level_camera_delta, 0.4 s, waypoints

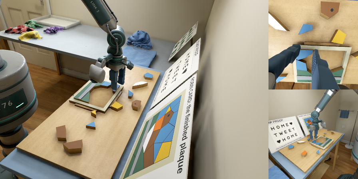R -53 484 694, 0 100 0, -55 0 -83, 40. Camera 554, 5 58 81, 100 -9 0

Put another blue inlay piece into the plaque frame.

R501488501500505500492
